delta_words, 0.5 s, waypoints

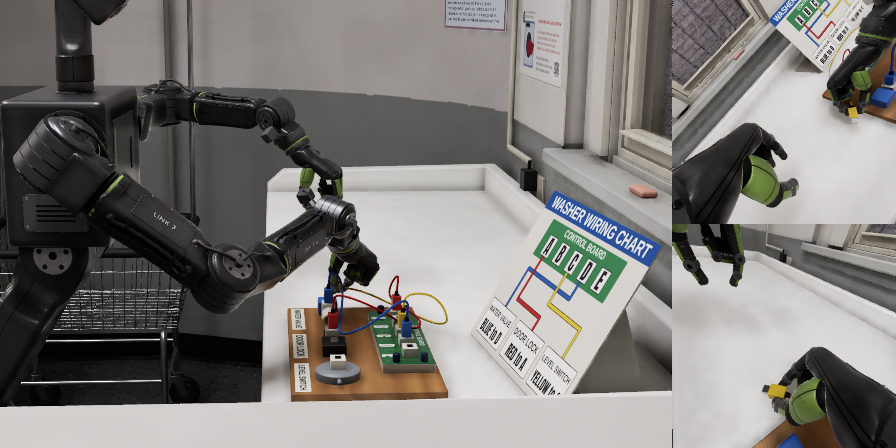R 12 575 1998, -29 90 33, 75 0 66, 5, tips 15 32 124, 16 59 126, 6 45 63, -10 42 56, -22 42 51. L -27 465 2178, 0 100 0, -97 0 25, 17, tips 15 -24 124, 15 -70 125, 6 -43 74, -10 -40 66, -21 -39 60. Base. Camera 1478, 0 22 98, 100 0 0

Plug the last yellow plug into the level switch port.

R right 6 up 183 near 63 tipaway 1 ccw 5 tipright 11 close 5t503526490i505476489m500500500r500500500l500500500 L right 0 close 1t500500500i500500500m500500500r500500500l500500500 B500500500
